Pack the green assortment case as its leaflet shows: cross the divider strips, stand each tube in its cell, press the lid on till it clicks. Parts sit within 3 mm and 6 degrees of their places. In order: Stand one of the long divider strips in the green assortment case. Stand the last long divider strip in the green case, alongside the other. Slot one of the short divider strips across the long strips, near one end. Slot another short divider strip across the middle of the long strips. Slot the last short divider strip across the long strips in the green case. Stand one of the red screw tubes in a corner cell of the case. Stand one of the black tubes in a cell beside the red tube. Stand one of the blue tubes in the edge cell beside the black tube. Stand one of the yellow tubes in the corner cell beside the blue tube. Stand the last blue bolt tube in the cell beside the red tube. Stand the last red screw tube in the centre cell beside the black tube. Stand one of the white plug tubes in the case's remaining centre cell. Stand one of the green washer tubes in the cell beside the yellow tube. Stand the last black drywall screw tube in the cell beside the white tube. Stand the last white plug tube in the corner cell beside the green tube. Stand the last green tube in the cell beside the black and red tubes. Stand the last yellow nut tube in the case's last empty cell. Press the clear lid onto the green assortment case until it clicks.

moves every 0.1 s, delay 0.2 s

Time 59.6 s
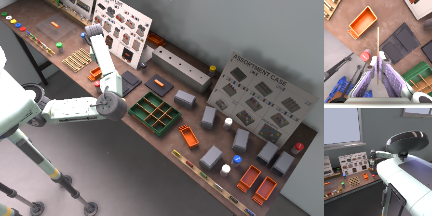C556 R431751474500600500600500504002e455707388

R559500465499521499500e484488465
R560499465499521499500e486491472
R562500466499521499500e490498479
R561503466500521499500
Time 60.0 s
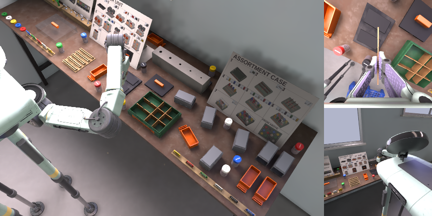C556 R456751460499600500597501475002e451707371

R553513469500521499500
R541523474500519499500
R526527483499514499500
R514523492499509499500
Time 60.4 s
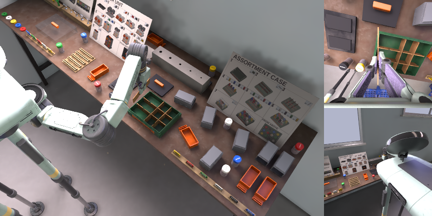C556 R480752446499600501585501448002e447708363

R505513498500505499500
R501505500
hold
hold
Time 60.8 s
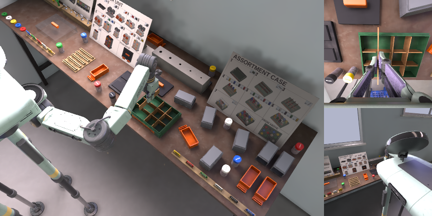C556 R487761441500600500576500435002e448712361

R494501496
R490502492
R491505492
R495509495
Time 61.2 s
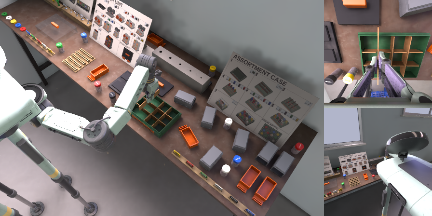C556 R487762441500600500576500435002e447712360

R498511499
R499510500
R499509501
R500509500
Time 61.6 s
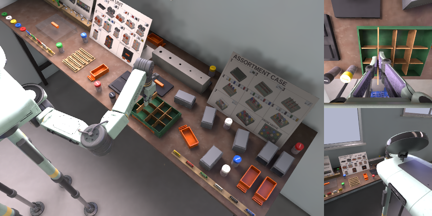C556 R484765438500600500576500435002e446713357

R500507500
hold
R500500501
hold
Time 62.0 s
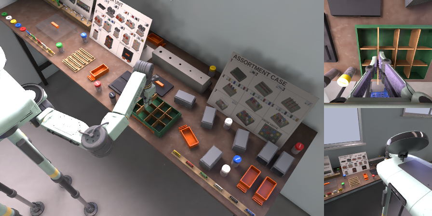C556 R484768438500600500576500435002e446715357

hold
R500505501
R500509501
R500513501
R500513500
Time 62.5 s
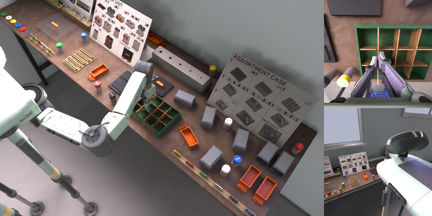C556 R484769438500600500576500435002e446715357

R499511501
R499508501
R499505501
hold
